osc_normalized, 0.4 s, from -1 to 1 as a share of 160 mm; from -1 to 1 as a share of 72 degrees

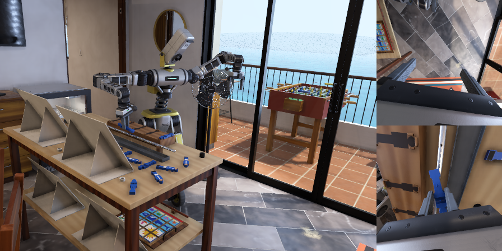R 342 -462 94, -10 11 -99, 56 -81 -15, 27. L 410 349 289, 0 0 -100, 0 100 0, 110. Base. Camera 1900 -1128 610, -78 56 -29, 57 82 5

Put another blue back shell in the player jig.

[0.074, 0.351, 0.002, 0.091, -0.072, 0.397, 0.99, 0.000, 0.000, 0.000, 0.000, 0.000, 0.000, -1.00, 0.000, 0.000, 0.000]
